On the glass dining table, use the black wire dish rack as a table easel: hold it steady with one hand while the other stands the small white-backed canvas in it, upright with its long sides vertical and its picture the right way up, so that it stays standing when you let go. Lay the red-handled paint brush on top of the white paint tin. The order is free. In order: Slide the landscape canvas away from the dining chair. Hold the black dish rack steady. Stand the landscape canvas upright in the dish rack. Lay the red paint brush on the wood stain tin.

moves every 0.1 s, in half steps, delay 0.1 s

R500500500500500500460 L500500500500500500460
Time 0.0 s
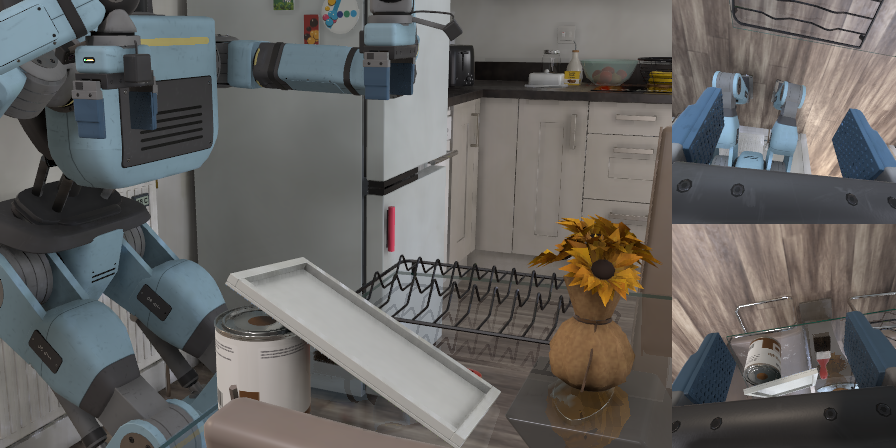C514 R427536529500600500543500590094e343533496 L522529590500600500457500410094e528525680

R503502492504502498460e486484502 L499506503499504498460
R508506482507506495460e466462507 L498514505501510497460e507496512
R512510467511512491463 L496526512502520495460
R517516452518516486500 L495538519503528492469e514484533
R524522443523518482500e438426523 L496548521504534490500e517472541
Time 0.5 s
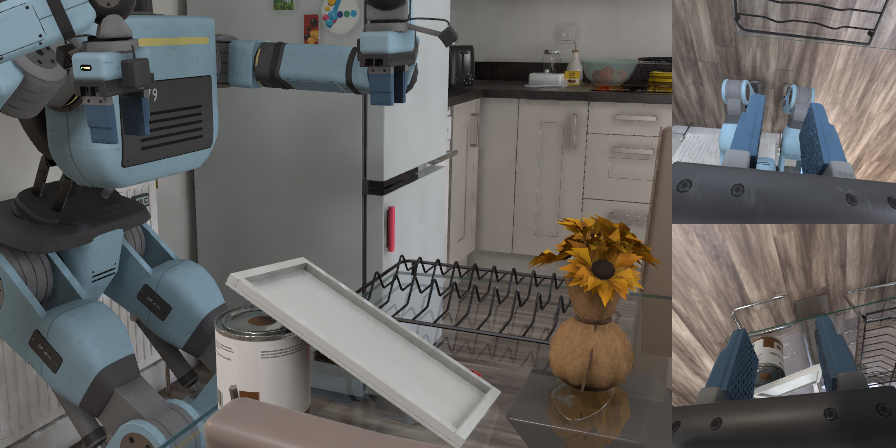C514 R430538522507599509550489586032e333522499 L521535592504600501445503417022e530524685

R528522437522520480500 L496546523504536490500e517464541
R530522436522522480500 L496548521503536490500e514460540
R530518436525522481500 L496546521503534490500e511464532
R528518437525520481500e492486506 L494546522504534490500e509490527
R527520435522520480500 L494548522504536490500e507508523
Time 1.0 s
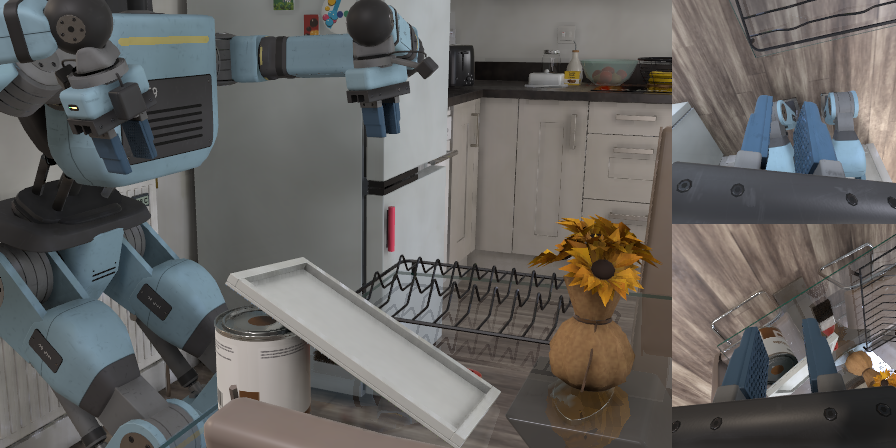C514 R438544505527592528561461569032e326511502 L519548598515599501421513440022e534515695

R527522435523520482500 L495552519504536490500e506518521
R527518433523522482500 L495546519503536490500e506514521
R525520434523522482500 L493548520503536490500
R527518433522520480500 L495548519504536490500
R529520434523520482500 L497552519504534490500
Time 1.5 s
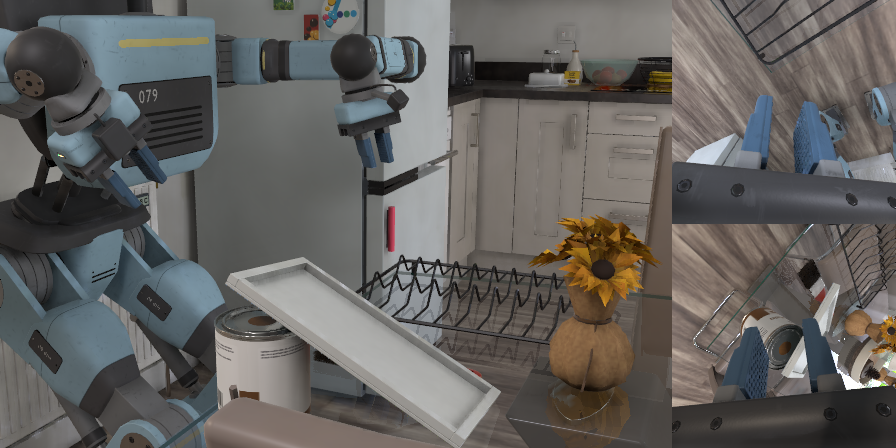C514 R445549487549578540563437546032e328516501 L518562604525597498407523471022e535520701

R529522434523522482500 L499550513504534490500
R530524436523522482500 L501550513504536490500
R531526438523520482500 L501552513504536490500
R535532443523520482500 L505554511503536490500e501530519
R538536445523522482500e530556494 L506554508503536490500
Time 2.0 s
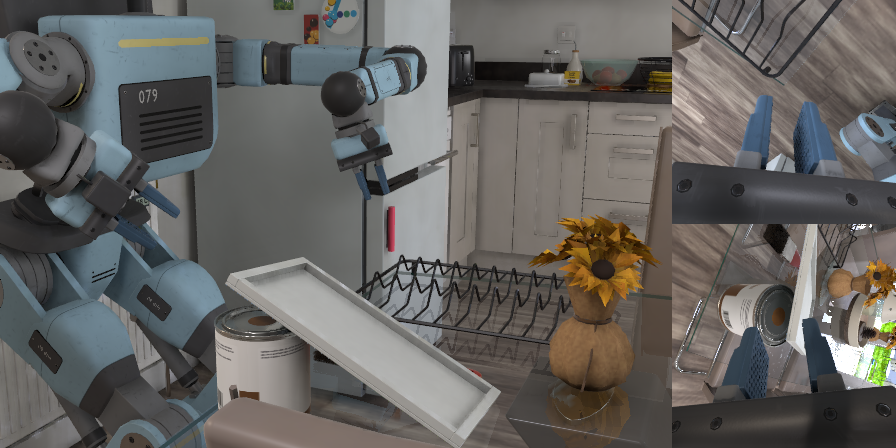C514 R454556469568558544557420517032e335527498 L518576607533594491406533505022e536526706

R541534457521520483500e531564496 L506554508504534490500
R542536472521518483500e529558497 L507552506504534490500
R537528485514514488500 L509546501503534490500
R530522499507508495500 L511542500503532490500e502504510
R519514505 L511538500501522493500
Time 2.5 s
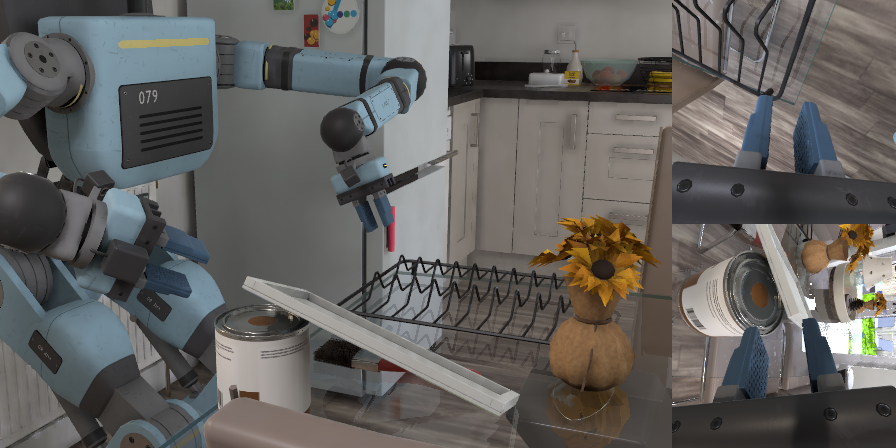C514 R464565462580543541548412496032e343541497 L520590608538591483416541536022e537530709

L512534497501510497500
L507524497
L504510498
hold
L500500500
